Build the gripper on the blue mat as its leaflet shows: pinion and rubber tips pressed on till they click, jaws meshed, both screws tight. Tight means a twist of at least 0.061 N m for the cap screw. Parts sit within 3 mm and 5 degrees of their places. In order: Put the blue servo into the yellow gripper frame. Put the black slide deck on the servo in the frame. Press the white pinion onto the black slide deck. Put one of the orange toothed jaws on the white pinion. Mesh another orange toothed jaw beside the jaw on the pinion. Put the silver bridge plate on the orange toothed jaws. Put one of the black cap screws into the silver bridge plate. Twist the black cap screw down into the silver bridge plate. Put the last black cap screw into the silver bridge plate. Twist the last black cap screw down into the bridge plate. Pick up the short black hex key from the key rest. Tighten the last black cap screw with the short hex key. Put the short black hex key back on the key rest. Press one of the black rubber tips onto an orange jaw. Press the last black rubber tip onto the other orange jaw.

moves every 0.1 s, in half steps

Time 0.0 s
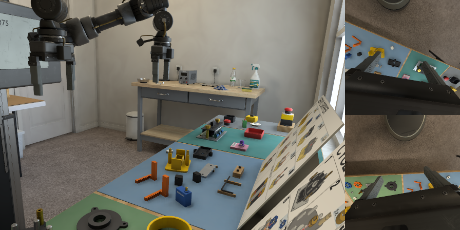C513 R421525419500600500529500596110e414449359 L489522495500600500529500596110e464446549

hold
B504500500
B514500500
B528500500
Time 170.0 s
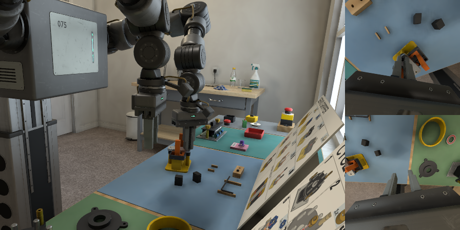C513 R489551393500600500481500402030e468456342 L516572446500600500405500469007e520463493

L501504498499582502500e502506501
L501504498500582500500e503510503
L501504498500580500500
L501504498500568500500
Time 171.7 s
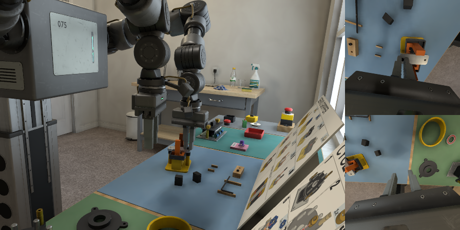C513 R489551393500600500481500402030e468456342 L516572446500600500407500538007e520463493

L498504499500514500500
L498504499500532500500e503508503
L498504499500554500500e505514504
L498502499499570502500
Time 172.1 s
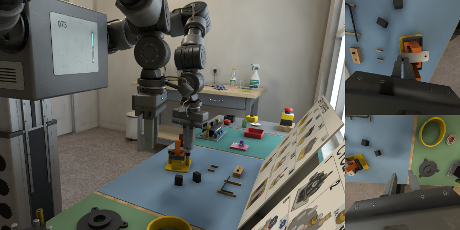C513 R489551393500600500481500402030e468456342 L516572446501600500419500559007e520463493

L498502499499580502500
L498502499500582500500e501504503
L498502499500582500500
L498502499500580500500
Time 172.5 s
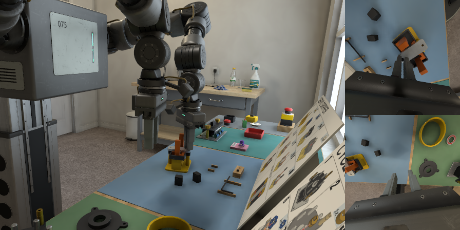C513 R489551393500600500481500402030e468456342 L516572446500600500461500592007e520463493

L498502499500568500500
L497502501500550500500
L497502501502528501500
hold
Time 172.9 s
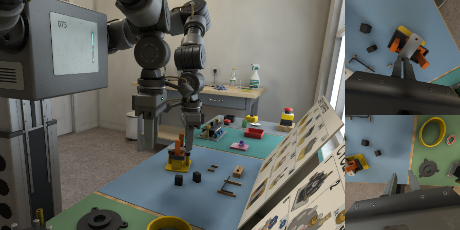C513 R489551393500600500481500402030e468456342 L516572446500600500489500599007e520462492

hold
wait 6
L497500501499500502515
L497498501499500502509
hold
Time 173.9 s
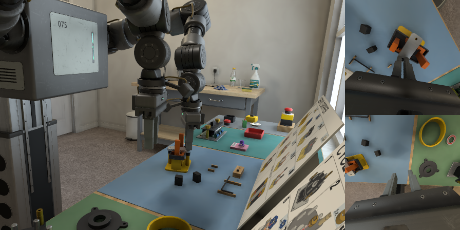C513 R489551393500600500481500402030e468456342 L516572446500600500490500599014e520462492

L498498499500500500500
hold
hold
hold
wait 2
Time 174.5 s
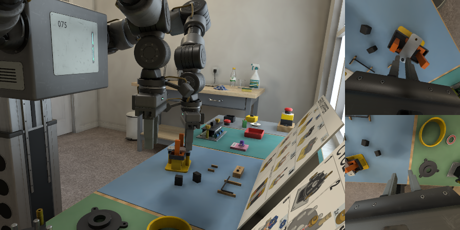C513 R489551393500600500481500402030e468456342 L516572445500600500490500599016e520462492

hold
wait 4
L500502500500478500500
L500502500500454500500
L502502501500422500500
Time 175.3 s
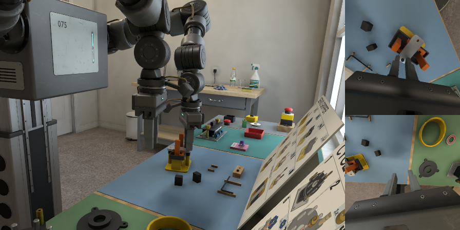C513 R489551393500600500481500402030e468456342 L516572445500600500477500597016e520463493

L502500501500400500500
L500500500500388500500
L500500500500384500500
L500498500500382500500
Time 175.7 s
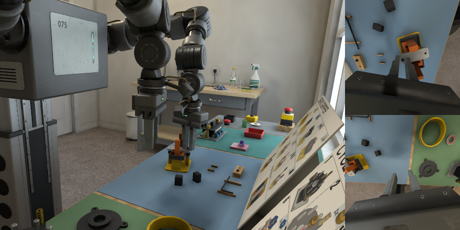C513 R489551393500600500481500402030e468456342 L516572445500600500420500559016e522467495

L499500502500382500500
L499500502500382500500e505520509
L501502503500382500500
L500500500500382500500
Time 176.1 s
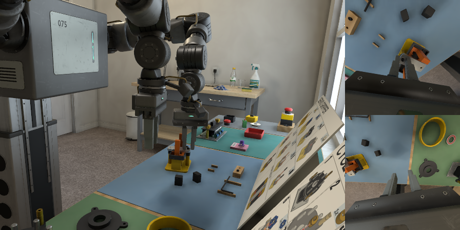C513 R489551393500600500481500402030e468456342 L516572446500600500401500485016e523471498

L498500499502384501500
L498498499500384500500
L500498500500382500500e501514507
L499500502500382500500
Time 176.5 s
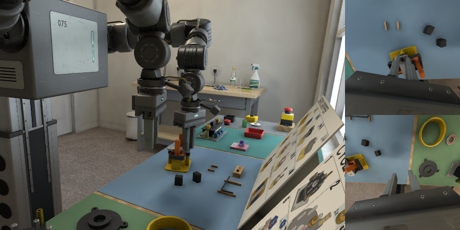C513 R489551393500600500481500402030e468456342 L516572446500600499440499420016e524476500

L499500502502382501500
L498500499500384500500e502504501
L500500500500384500500e499496497
L499500497500384500500
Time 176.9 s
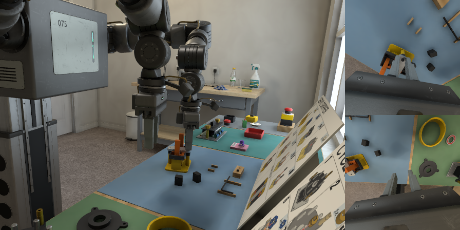C513 R489551393500600500481500402030e468456342 L516572446500600499513499401016e524477500

L498502499502382501500e501502498
L501498498500384500500e501494498
L500500500500384500500
L499502502500384500500e501506503
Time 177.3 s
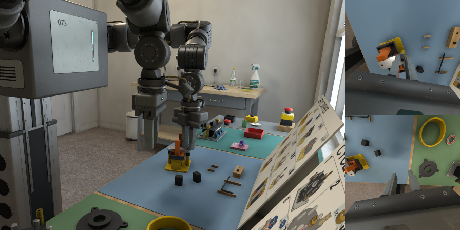C513 R489551393500600500481500402030e468456342 L516572445500600500579500438016e524477500

L502498501500382500500e498494499
L501498498500384500500
L498498499502384501500e499504497
L497498501500382500500e499492497
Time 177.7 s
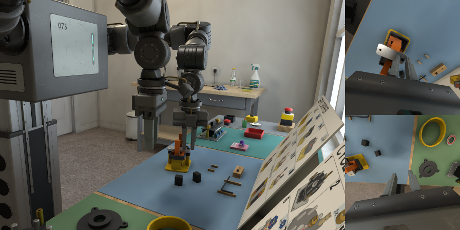C513 R489551393500600500481500402030e467456342 L516572445500600500599500512016e524478500

L499500502500386500500
L499500502500404500500
L500500500499428502500
L500500500500460500500
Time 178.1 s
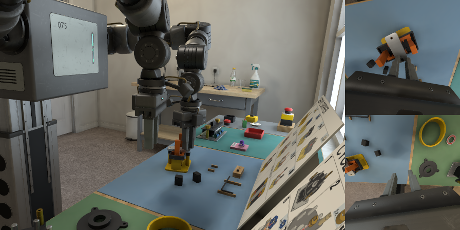C513 R489551393500600500481500402030e468456342 L516572446500600500572500569016e524479500

L500500500500484500500
hold
hold
hold
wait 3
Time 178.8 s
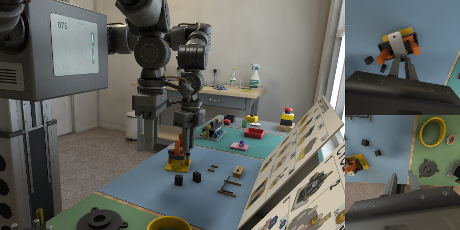C513 R489551393500600500481500402030e468456342 L516572446500600500567500574016e524479500

hold
hold
hold
L503500499500500500484
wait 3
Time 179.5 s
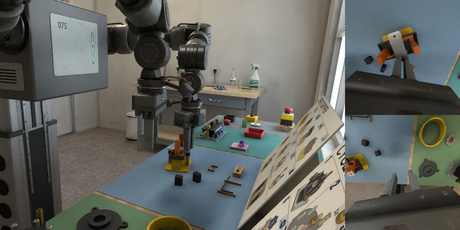C513 R489551393500600500481500402030e468456342 L516572445500600500567500574007e524479500

hold
hold
L500502500
L500504500
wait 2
L500504500500516500500
L500504500500534500500e501490498
L499504502500558500500
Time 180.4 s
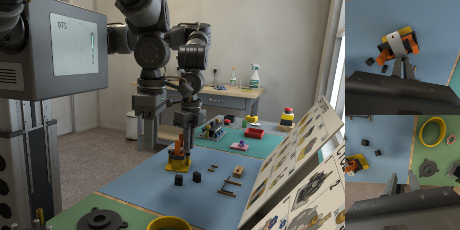C513 R489551393500600500481500402030e468456342 L516572445500600500574500567007e524478500

L499504502500574500500
L499504502500582500500
L499504502500586500500
L501504503500586500500e496482490
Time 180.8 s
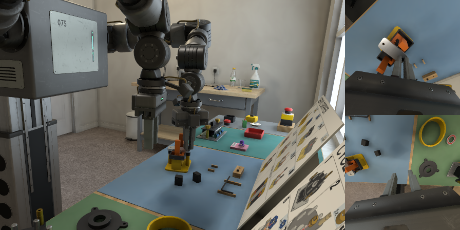C513 R489551393500600500481500402030e468456342 L516572445500600500597500522007e524476500

L501504503500588500500
L501502503500588500500
L501502503501588498500
L501502503501586498500
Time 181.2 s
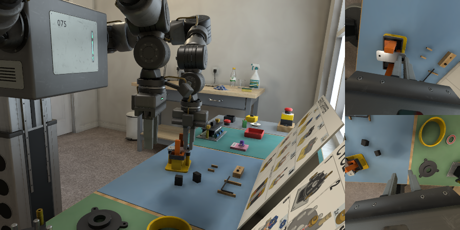C513 R489551393500600500481500402030e468456342 L516572445500600499594500466007e523473499

L502504501501586498500e495482487
L501504503503586499500
L499504502502586501500
L502504501500588500500
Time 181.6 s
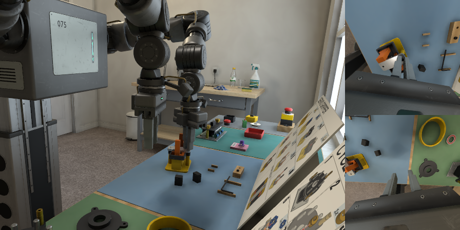C513 R489551393500600500481500402030e468456342 L516572445500600500561500420007e522469496

L502502501500586500500
L502504501500588500500e495484487
L500504500500588500500
L500504500500588500500
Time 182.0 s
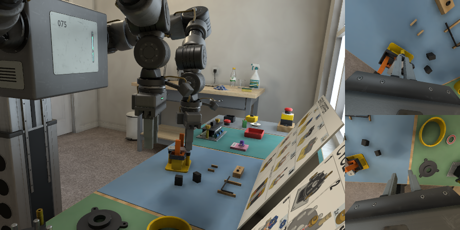C513 R489551393500600500481500402030e468456342 L516572445500600500507500400007e521466495

L500504500500586500500
L501502498500586500500e493484486
L501502498500586500500e496490494
L501502498500586500500e500500500
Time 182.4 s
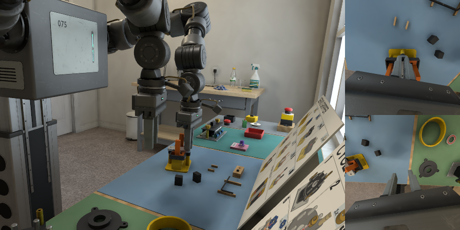C513 R489551393500600500481500402030e468456342 L516572445500600500452500412007e520463493

L500502500500586500500
L500502500498586499500
L500502500498586499500e501502503
L500502500500586500500
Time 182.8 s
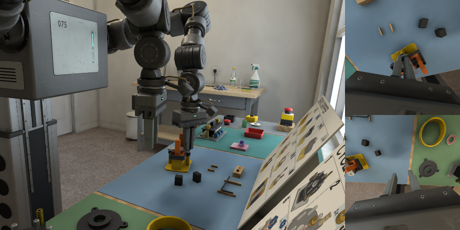C513 R489551393500600500481500402030e468456342 L516572446500600500412500452007e520463493

L499502497500586500500
L499502497500588500500e499498497
L499502497500588500500e503508503
L499502497500586500500
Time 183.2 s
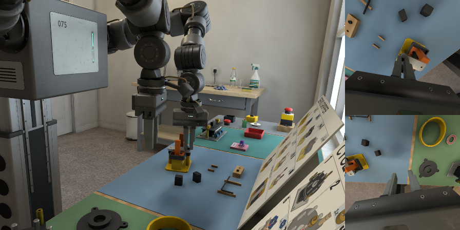C513 R489551393500600500481500402030e468456342 L516572445501600500400501508007e520463493

L499502497499586502500
L499502497499586502500e501502503
L499502497500586500500
L499502497500586500500
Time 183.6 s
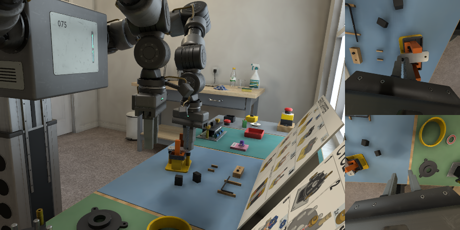C513 R489551393500600500481500402030e468456342 L516572445500600500420500560007e520463493

L499502497500584500500e502506501
L498502499499570502500e506514511
L498502499499552502500
L500502500500530500500
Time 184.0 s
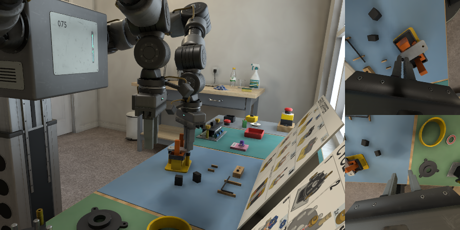C513 R489551393500600500481500402030e468456342 L516572445500600500456500590007e521464493

hold
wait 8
L499500502
hold
hold
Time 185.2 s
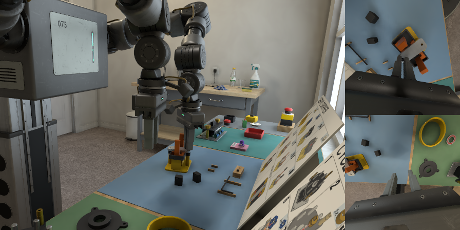C513 R489551393500600500481500402030e468456342 L516572445500600500461500592007e520464493

hold
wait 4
L499500502500504500500
L499500502500508500500
L499500502500514500500
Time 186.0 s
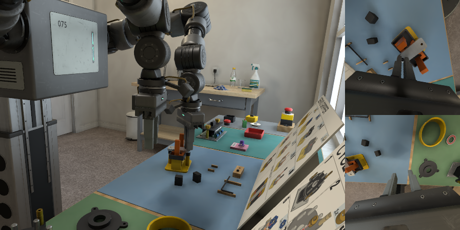C513 R489551393500600500481500402030e468456342 L516572445500600500464500593007e520463493

L500500500500518500500
L500500500500518500500
L500500500500514500500
hold
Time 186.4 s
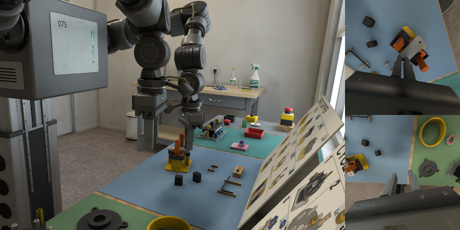C513 R489551393500600500481500402030e468456342 L516572445500600500473500596007e520463493

hold
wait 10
L500500500500500500514
L500500500500500500509
L500498500
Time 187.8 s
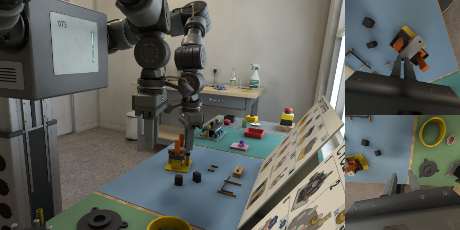C513 R489551393500600500481500402030e468456342 L516572445500600500474500597017e520463493

hold
hold
hold
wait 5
L500500500500480500500
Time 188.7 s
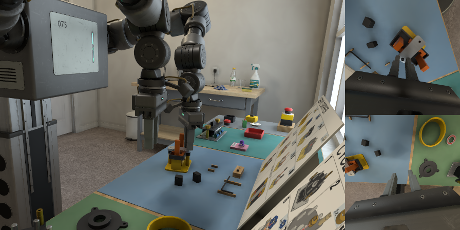C513 R489551393500600500481500402030e468456342 L516572445500600500474500597016e520463493

L500500500500456500500
L499502502500424500500
L499502502500402500500
L499500502499390502500
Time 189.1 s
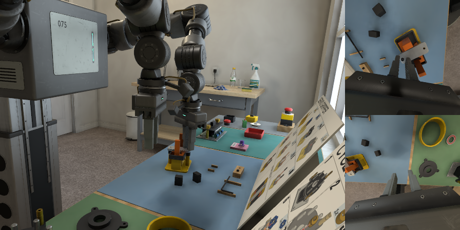C513 R489551393500600500481500402030e468456342 L516572446500600500436500577016e521466494

L500498500500388500500
L500498500500388500500
L499500497500388500500
L501500498500388500500e504520506
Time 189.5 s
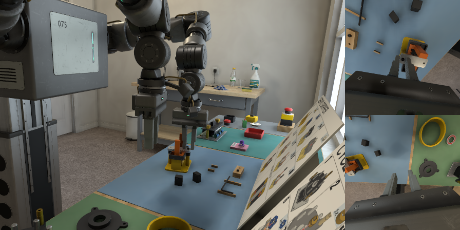C513 R489551393500600500481500402030e468456342 L516572445500600500401500513016e523470497

L500500500500386500500
L499498502500388500500
L497500501500388500500
L500500500500388500500e502516505
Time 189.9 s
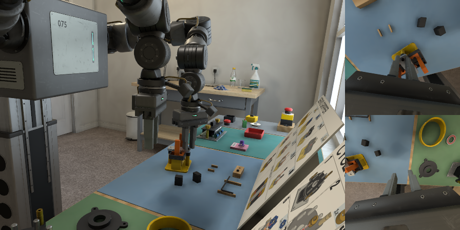C513 R489551393500600500481500402030e468456342 L516572445500600500424500435016e523475499

L500502500500388500500
L500500500500388500500
L498500499500388500500
L500500500500388500500e499500497
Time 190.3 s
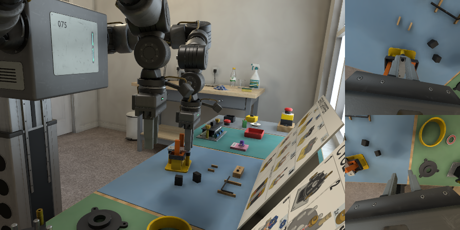C513 R489551393500600500481500402030e468456342 L516572445500600500480500402016e524478500

L500500500500388500500
L502498501500388500500e500498500
L500500500500388500500e499494497
L500500500500386500500
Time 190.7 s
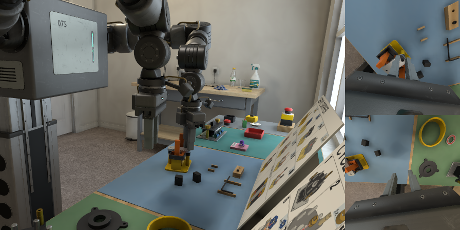C513 R489551393500600500481500402030e468456342 L516572445500600500552500415016e524477500

L498500499502388501500e501502498
L498498499500388500500e500500500
L501500498500388500500e498490495
L500502500500388500500
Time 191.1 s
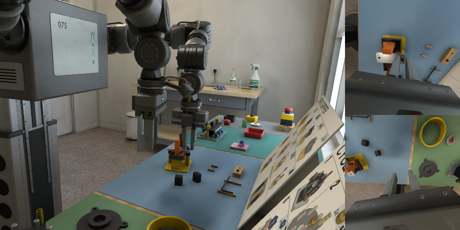C513 R489551393500600500481500402030e468456342 L516572445500600500596500472016e524477500

L500498500500388500500e500508500
L498500499500386500500e502500501
L500500500500392500500
L500500500500408500500e500502500
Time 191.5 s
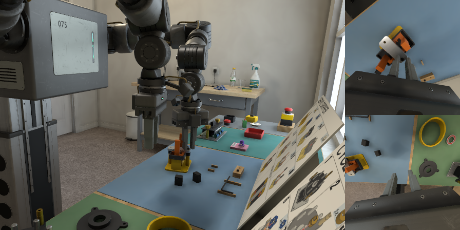C513 R489551393500600500481500402030e468456342 L516572445500600500590500544016e524477499

L500502500500430500500
L500500500500460500500
hold
hold
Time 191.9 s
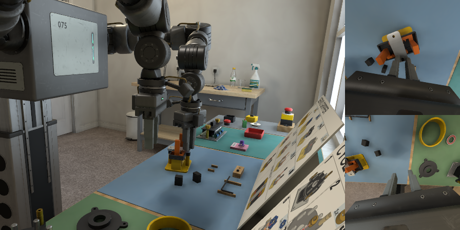C513 R489551393500600500481500402030e468456342 L516572445500600500571500571016e524479500

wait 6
L500498500
L500498500500500500484
hold
hold
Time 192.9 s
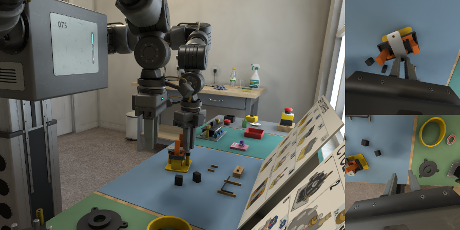C513 R489551393500600500481500402030e468456342 L516572445500600500571500570007e524479500

hold
hold
hold
L499500502
hold
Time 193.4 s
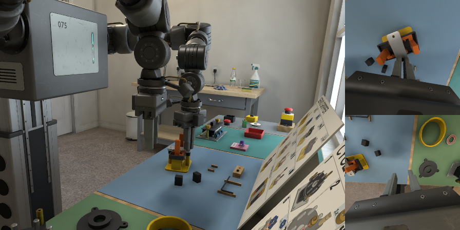C513 R489551393500600500481500402030e468456342 L516572445500600500571500570007e524479500

hold
L499500502500516500500
L499500502500534500500
L499500502500546500500
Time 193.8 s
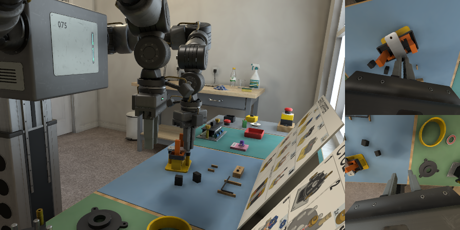C513 R489551393500600500481500402030e468456342 L516572445500600500580500560006e524478500

L501500503500544500500
L502500501500530500500
hold
L500500500
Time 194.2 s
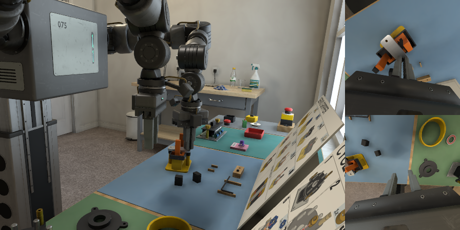C513 R489551393500600500481500402030e468456342 L516572445500600500589500545006e524478500

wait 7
L500502500500500500514
L500502500500500500508
hold
hold
